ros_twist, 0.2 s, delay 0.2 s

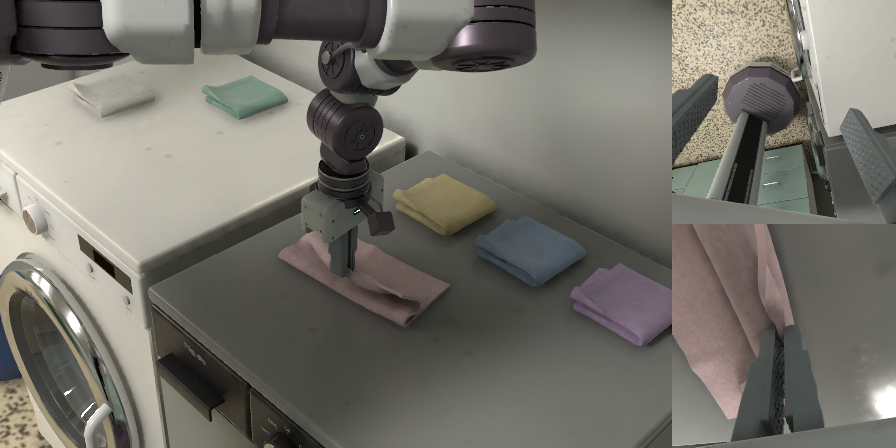R 312 -433 30, 0 -1 -100, -77 64 -1, 4. L 551 138 353, 0 0 -100, 27 -96 0, 104. Camera -601 -439 738, 82 1 -57, 3 -100 2

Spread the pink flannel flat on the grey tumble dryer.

right_twist: {linear: {x: -0.005, y: 0.004, z: 0.000}, angular: {x: 0.00, y: 0.00, z: 0.00}}
right_gripper: {position: 0.003}
left_twist: {linear: {x: -0.001, y: 0.000, z: 0.001}, angular: {x: 0.00, y: 0.00, z: 0.00}}
left_gripper: {position: 0.104}
